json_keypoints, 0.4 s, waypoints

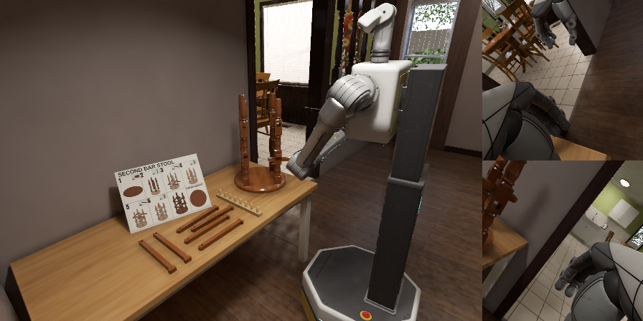R 424 -482 802, 34 -1 -94, 94 -3 34, 44, tips 14 21 134, 25 81 136, 6 81 135, -11 82 131. L 345 -243 782, 4 3 -100, -64 77 0, 44, tips 14 -20 134, 25 -81 135, 7 -81 135, -11 -82 132. Base. Camera -198 1210 1411, 56 -73 -39, -80 -60 -4
{"right": {"points": [383.4, -480.8, 914.4, 394.3, -480.7, 790.7, 454.5, -482.7, 812.5], "thumb": [13.6, 20.7, 134.3], "index": [25.3, 80.8, 135.6], "middle": [6.5, 81.0, 135.1], "ring": [-11.0, 81.7, 131.4]}, "left": {"points": [340.2, -247.3, 901.7, 324.2, -218.7, 781.9, 365.3, -268.1, 781.8], "thumb": [13.6, -20.4, 134.3], "index": [25.0, -80.8, 135.2], "middle": [6.5, -80.9, 135.2], "ring": [-11.5, -81.6, 131.6]}, "base": [0.0, 0.0, 0.000]}

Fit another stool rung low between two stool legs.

{"right": {"points": [382.9, -480.4, 914.9, 393.6, -480.4, 791.1, 454.2, -482.3, 813.1], "thumb": [13.9, 20.6, 134.4], "ring": [-11.6, 81.1, 131.1]}, "left": {"points": [320.0, -232.4, 895.7, 303.7, -203.6, 776.0, 345.0, -253.3, 775.8], "thumb": [13.2, -20.1, 134.3], "index": [25.5, -81.2, 135.5], "middle": [6.5, -80.8, 135.2], "ring": [-11.5, -82.0, 131.6]}, "base": [0.0, -0.2, 0.000]}
